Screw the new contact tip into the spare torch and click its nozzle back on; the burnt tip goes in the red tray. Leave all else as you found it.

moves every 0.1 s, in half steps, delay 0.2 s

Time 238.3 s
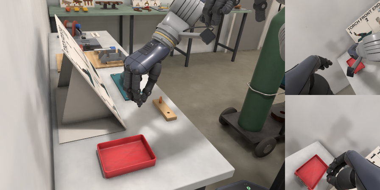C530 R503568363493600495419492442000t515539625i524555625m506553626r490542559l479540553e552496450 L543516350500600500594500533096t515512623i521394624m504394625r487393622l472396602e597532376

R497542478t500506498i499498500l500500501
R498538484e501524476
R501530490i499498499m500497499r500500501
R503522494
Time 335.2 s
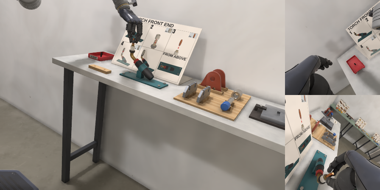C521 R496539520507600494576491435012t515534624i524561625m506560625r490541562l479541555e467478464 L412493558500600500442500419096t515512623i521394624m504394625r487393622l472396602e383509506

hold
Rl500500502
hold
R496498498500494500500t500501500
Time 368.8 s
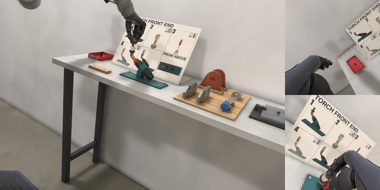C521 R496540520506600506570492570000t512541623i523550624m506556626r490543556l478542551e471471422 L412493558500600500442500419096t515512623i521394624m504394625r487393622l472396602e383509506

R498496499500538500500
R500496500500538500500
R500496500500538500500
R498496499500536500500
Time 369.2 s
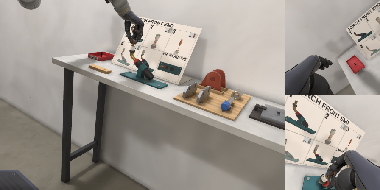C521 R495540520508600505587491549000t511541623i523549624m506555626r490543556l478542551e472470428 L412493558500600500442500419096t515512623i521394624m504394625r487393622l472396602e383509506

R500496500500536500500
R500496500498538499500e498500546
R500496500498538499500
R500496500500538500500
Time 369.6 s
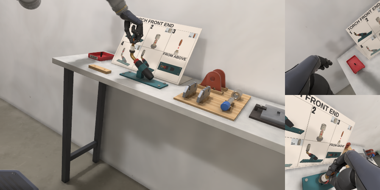C521 R495540520509600503597491523000t511541623i523549623m505554625r490543556l478542551e472471436 L412493558500600500442500419096t515512623i521394624m504394625r487393622l472396602e383509506

R501496498500538500500
R501496498500536500500e494504546
R501496498499536502500
R501496498499538502500
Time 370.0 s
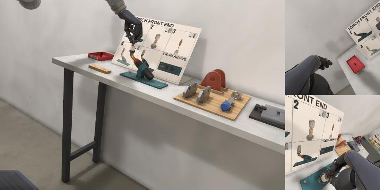C521 R495540520509600500599491495000t510542623i523548623m505554625r490543556l478542551e471473445 L412493558500600500442500419096t515512623i521394624m504394625r487393622l472396602e383509506

R499498497500538500500e489498544
R499498497498538499500
R500496496498538499500
R500498496500538500500
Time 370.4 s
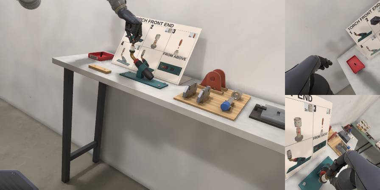C521 R496540521509600498595491469000t509542622i523547623m505555626r490543556l478542551e470473454 L412493558500600500442500419096t515512623i521394624m504394625r487393622l472396602e383509506

R500498496499536502500
R500498496499530502500
R498498495500522500500
R499498493500512500500
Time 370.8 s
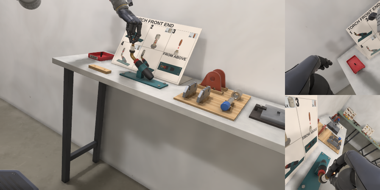C521 R496540521508600496584491447000t509542622i522546622m505555626r490543556l478542551e467475462 L412493559500600500442500419096t515512623i521394624m504394625r487393622l472396602e383509506

hold
hold
Rt504505499i500501500m500496498
Rt500499500i500501500m500499500
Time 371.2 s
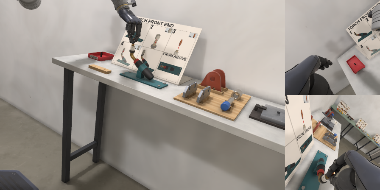C521 R496540521508600495576490436000t508542622i522546622m505556626r490543556l478542551e466477465 L412493559500600500442500419096t515512623i521394624m504394625r487393622l472396602e383509506

Rt500498500i500502500m500501500
Rt501497500i501504501m500503500
Rt501497500i501506501m500504500
Rt503491501i502514503m500509500r500499502l500499501
Rt505488501i502520503m500509499r500496503l501498505
Rt505491501i501522503m501506499r500499505l500499504
Rt504495501i500512501r500499504l501498504
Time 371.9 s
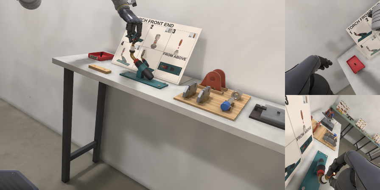C521 R496540521508600495576490436004t509537623i523550622m505561626r490543556l478542551e466477464 L412493559500600500442500419096t515512623i521394624m504394625r487393622l472396602e383509506

Ri500502501r500500506l500499504
Ri500497500l501499504
Rr500500504
Rr500500502
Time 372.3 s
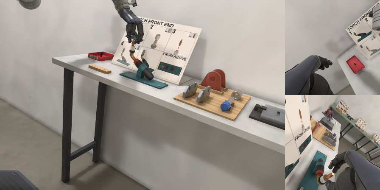C521 R496540520508600494576491436026t514527624i524570625m506567625r490541562l479539556e466477464 L413493558500600500442500419096t515512623i521394624m504394625r487393622l472396602e383509506

Rl500500501
R496494498
R498486499e496488507
R497480501
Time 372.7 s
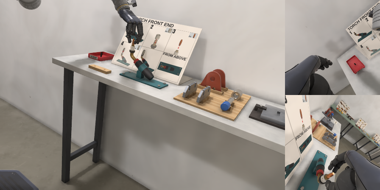C521 R496540520507600494576491436025t514527624i524567625m506567625r490540566l479539559e466477464 L412493558500600500442500419096t515512623i521394624m504394625r487393622l472396602e383509506

R496474503
R497472501
R498470499
R497472496
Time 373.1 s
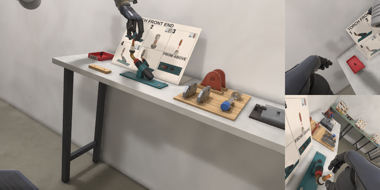C521 R496536521507600494576491436025t514527624i524567625m506567625r490540566l479539559e466474464 L412493558500600500442500419096t515512623i521394624m504394625r487393622l472396602e383509506

R496476498
R496484500
hold
hold
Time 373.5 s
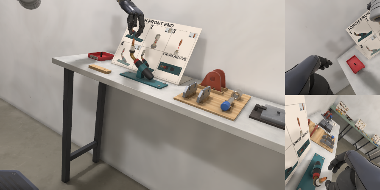C521 R496531520507600494576491436025t514527624i524567625m506567625r490540566l479539559e466471464 L413493558500600500442500419096t515512623i521394624m504394625r487393622l472396602e383509506

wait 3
R498498499
R499498497
hold
hold
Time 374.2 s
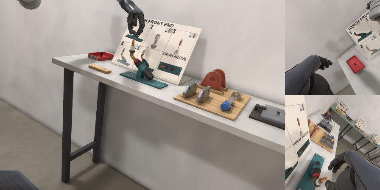C521 R496530521507600494576491436025t514527624i524567625m506567625r490540566l479539559e466471464 L412493558500600500442500419096t515512623i521394624m504394625r487393622l472396602e383509506

hold
Rt505487501i498497500m498497501r500497499l501498499
Rt504484502i498494499m498494498
Rt504484501i499494498l501498499
Rt504488500i500494498m500494497r500497499l501499500
Rt504490500i500494498m500494497
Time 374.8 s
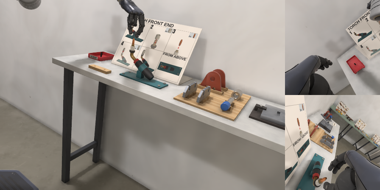C521 R497530520507600494576491436031t518518625i522564625m505564625r490538565l479537559e466471464 L412493558500600500442500419096t515512623i521394624m504394625r487393622l472396602e383509506

Rt504492500i499494498m500494497r500498500l501499501
Rt504494500i499494498m500494497r500498501
Rt504494500i499494498m500494497
Rt504494499i500494497m500495496r500499501l501499501
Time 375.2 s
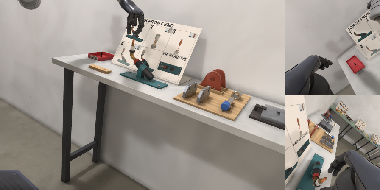C521 R497530520507600494576491436037t522504626i522556622m505556621r490535565l480536559e466471464 L413493558500600500442500419096t515512623i521394624m504394625r487393622l472396602e383509506

Rt504494499i500494497m500495497r500499501
Rt504493498i499494497m500495496r500499501l501499501
Rt503494499i499495497m500495497l501500502
Rt504496499i499495497m500495496l501500502
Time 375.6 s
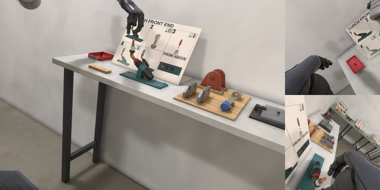C521 R497530520507600494576491436037t527497625i522549619m505550617r491534566l480535560e466471464 L413493558500600500442500419096t515512623i521394624m504394625r487393622l472396602e383509506

R496498498502492501500t504498499i499495496m501495496l501500502
R496498498502484501500t506500499i499495496m501495496
R496498498500474500500t505500499i500495496m501496496
R496498498501466503500i500495497m501496496e508486472
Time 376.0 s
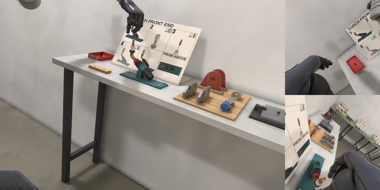C521 R496530520507600495578491438037t532491624i520542615m505543612r491533567l480534562e466471463 L412493558500600500442500419096t515512623i521394624m504394625r487393622l472396602e383509506

R497496496501464503500t503500500i499496497m500496496l501500500
R498496495502464501500t503500499i500497497m500496495
R499498497502464501500t504500499m500496495
R498498499501464503500t505500499i500499498m500496495
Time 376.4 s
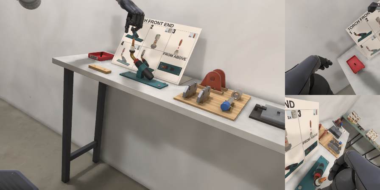C521 R497530520507600497590493457031t537491623i520536611m506538607r491533568l480534562e468468456 L413493558500600500442500419096t515512623i521394624m504394625r487393622l472396602e383509506

R496498498501464503500t502499500i500499498m500496495
R496498498501464503500t502500500m500496495
R496500498501464503500t504500499i500499498m500497495e510518460
R497500496501464503500t506500498m500497495
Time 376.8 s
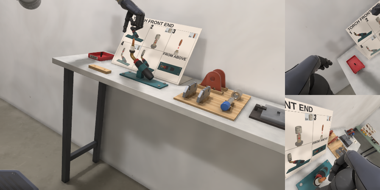C521 R497530520506600499598494480028t542491622i520534608m506534602r491533567l480534562e470467447 L413493558500600500442500419096t515512623i521394624m504394625r487393622l472396602e383509506

R499498497501464503500t505500499i500499498
R498498499499464502500t503500499i500499498m500499497
R497498501499464502500t505499498m500500498
R498498499501464503500t505501498i500499498m500500498
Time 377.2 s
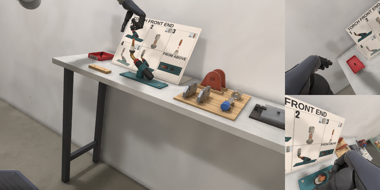C521 R497530519503600500599497511026t547490620i520533605m506529595r491533567l480534562e472470438 L413493558500600500442500419096t515512623i521394624m504394625r487393622l472396602e383509506

R498498499501464503500t503500499m500500498e500504466
R498498499499464502500t502501500i500500498m500500498
R499498497499464502500t503500499i500500498m500500498
R498500499499464502500t504500499m500500498
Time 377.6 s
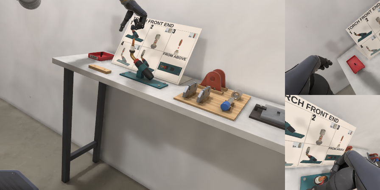C521 R497530520501600501592498538025t553491619i520532603m506529592r491533567l480534562e472471430 L412493558500600500442500419096t515512623i521394624m504394625r487393622l472396602e383509506

R498500499499464502500t504501499i500499498m500500498
R496498498499464502500t503501499i500499498e499514477
R496498498499462502500t505501498m500500498
R496498498499462502500t505500498i500500498
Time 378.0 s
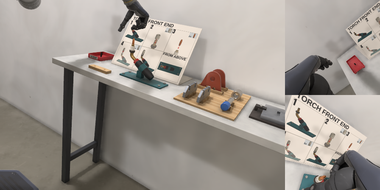C521 R497531519500600500580500560025t556490618i520532601m506529590r491533567l480534562e472474424 L412493558500600500442500419096t515512623i521394624m504394625r487393622l472396602e383509506

R498498499499464502500t503500499m500501498e500516491
R500500500499464502500t503500499i500500498
R498500499497464501500t505501498i500499498m500501499
R498498499498464499500t506501497i500499498m500500498
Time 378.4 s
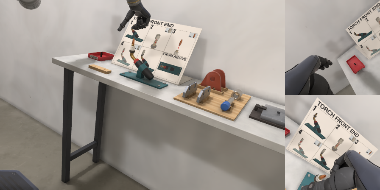C521 R497531519499600499560502580024t562491616i520531598m506529588r491533567l480534562e472477420 L412493558500600500442500419096t515512623i521394624m504394625r487393622l472396602e383509506

R498498499498464499500t506501497i500499498m500500498
R497500496497464501500t505501497m500500498e502518510 Le500502500
R496500498497462501500i500500498m500501498
R496500498497462501500t503500498
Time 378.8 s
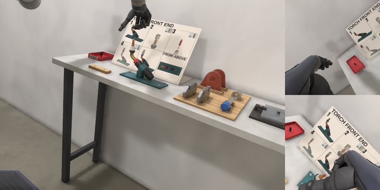C521 R498531519499600497533504594023t568493613i520530596m506530585r491533567l480534562e472482420 L413493558500600500442500419096t515512623i521394624m504394625r487393622l472396602e383509506

R498498499497464501500t503499498m500501498
R498498499498464499500t502500499i500500498m500501498
R497498501498464499500
R497500501498464499500t502501499m500501498e504506531
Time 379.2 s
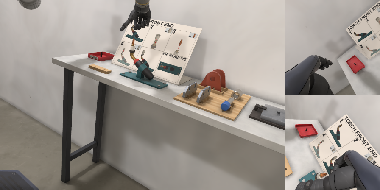C521 R498531519499600495509505599023t572493611i520530594m506531583r491533567l480534562e472486423 L413493558500600500442500419096t515512623i521394624m504394625r487393622l472396602e383509506

R497500501496464498500i500500498m500500498
R498498499496464498500t502501499m500500498
R498498499497462501500t503500498m500501498
R496498500497462501500t503500498i500500498
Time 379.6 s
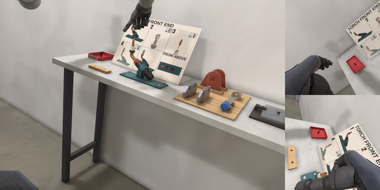C521 R498531519502600493478507597023t575493609i520530592m506532580r491533567l480534562e473487428 L413493558500600500442500419096t515512623i521394624m504394625r487393622l472396602e383509506

R496498500498464499500t502500499m500501498e500494538
R498498499497464496500t502501499m500501498
R499498497497464496500t504500497i500500498
R496498498498464499500t504502497m500501498
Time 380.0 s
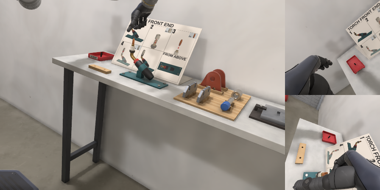C521 R498531519504600492452509587023t578493607i520530589m506533578r491533567l480534562e473487436 L413493558500600500442500419096t515512623i521394624m504394625r487393622l472396602e383509506

R496500498498464499500t504501497
R498500499496464498500t504500497i500500498m500501498e493480544
R496498498497464496500t502501499
R496496500499464497500t502501499
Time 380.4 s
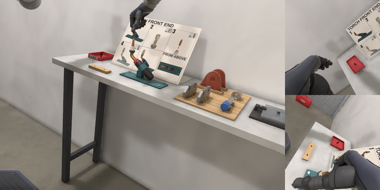C521 R499531519507599493432510573022t582495605i520530587m506534576r491533567l480534562e472487444 L412493558500600500442500419096t515512623i521394624m504394625r487393622l472396602e383509506

R496500498499464497500t504502497i500501498
R496500498497466496500
R496500498496472498500t504501497
R496498500498480499500t502501498i500500498
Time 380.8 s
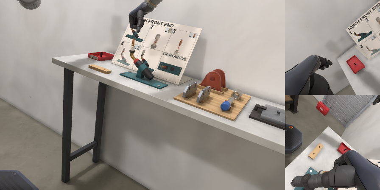C521 R499532519511599494413512548022t586496602i520530585m506535574r491533567l480534562e471483453 L412493558500600500442500419096t515512623i521394624m504394625r487393622l472396602e383509506

R495498497500490500500t502501498
R495498497t503501497i500500498
Rt501500499i500501498
Rt501500499
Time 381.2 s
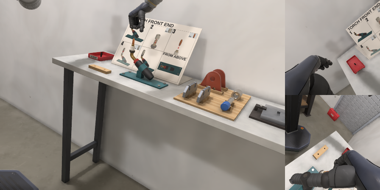C521 R499532519513599495407514534020t590498599i520531583m506535574r491533567l480534562e469483459 L412493558500600500442500419096t515512623i521394624m504394625r487393622l472396602e383509506

Rt501501499i500501498
R497504501
R500508500i500500498
R498510499t501500499i500500498
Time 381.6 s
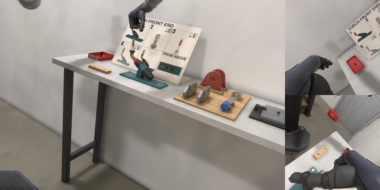C521 R499532519512599495407513534020t592498597i520532580m506535574r491533567l480534562e469483459 L413493558500600500442500419096t515512623i521394624m504394625r487393622l472396602e383509506

R498508499t502500499
R496508500i500501498
R494510499t502501498
R495510497t504502496
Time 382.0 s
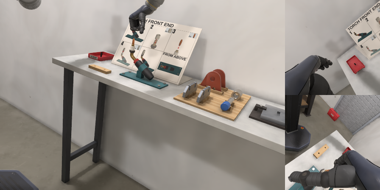C521 R500534519512599495407513534020t594498596i520532578m506535574r491533567l481534562e468484460 L413493558500600500442500419096t515512623i521394624m504394625r487393622l472396602e383509506

R495508497
R495508497
R496510498t503501497i500500499
R496510498t503502497
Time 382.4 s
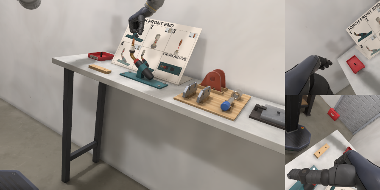C521 R500537519512599495407513534019t598500592i520533577m506535574r491533567l481534562e469485460 L413493558500600500442500419096t515512623i521394624m504394625r487393622l472396602e383509506

R494508499t503502497
R494504499t503502496
R496502498t503502496
R496504498t503501496
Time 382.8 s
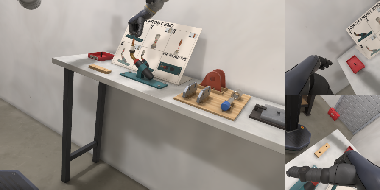C521 R500539519512599495407513534017t601502588i520533576m506535574r491533567l481534562e469486460 L413493558500600500442500419096t515512623i521394624m504394625r487393622l472396602e383509506

Rt502501497
R494500499t502502497
Rt503502497
Rt502503498
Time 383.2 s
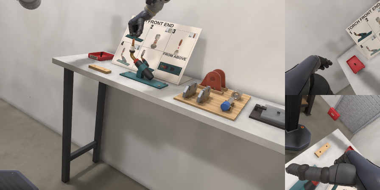C521 R500540519513599495407513534015t604504584i520533576m506535574r491533567l481534562e468487460 L413493558500600500442500419096t515512623i521394624m504394625r487393622l472396602e383509506

Rt503502497
Rt503501496
R495498497
R496500495t503502495
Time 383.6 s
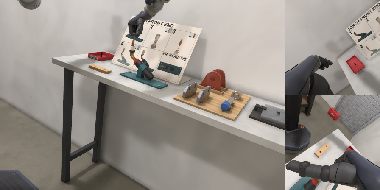C521 R500540519513599495407513534012t608507580i520533576m506535574r491533567l481534562e468487460 L412493558500600500442500419096t515512623i521394624m504394625r487393622l472396602e383509506

Rt503503494
R494500499t503502495
hold
Rt502501497
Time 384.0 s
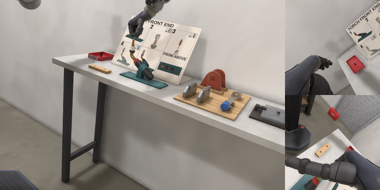C521 R500540519512599495407513534011t611508575i520533576m506535574r491533567l481534562e469487459 L413493558500600500442500419096t515512623i521394624m504394625r487393622l472396602e383509506

Rt502502496
Rt503503495
Rt502503495
Rt502502496
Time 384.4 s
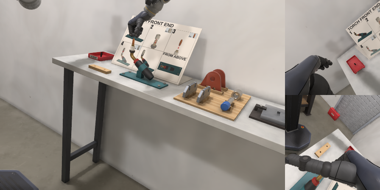C521 R500540519512599495407513534009t614510570i520533576m506535574r491533567l481534562e469487459 L412493558500600500442500419096t515512623i521394624m504394625r487393622l472396602e383509506

R496500498t503502494l502500501
Rt503502492l502501501
Rt503503493l502501501
R496498498t502503495l502501500
